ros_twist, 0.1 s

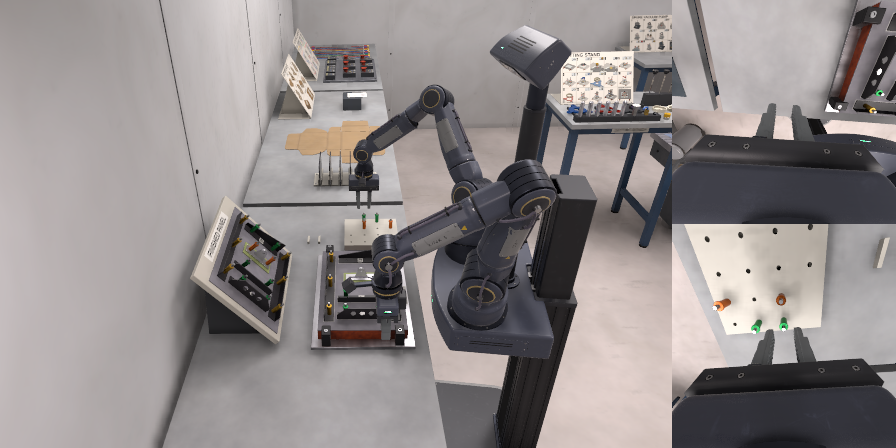R 433 -432 951, 0 0 -100, 99 13 0, 28. L 299 355 1074, 0 0 -100, 13 -99 0, 22. Base. Camera 255 1279 1966, 14 -83 -54, -99 -15 -3

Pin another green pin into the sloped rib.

right_twist: {linear: {x: 0.002, y: -0.010, z: -0.034}, angular: {x: 0.00, y: 0.00, z: 0.00}}
right_gripper: {position: 0.028}
left_twist: {linear: {x: 0.000, y: 0.000, z: 0.000}, angular: {x: 0.00, y: 0.00, z: 0.00}}
left_gripper: {position: 0.022}
cmd_vel: {linear: {x: 0.000, y: 0.000}, angular: {z: 0.00}}
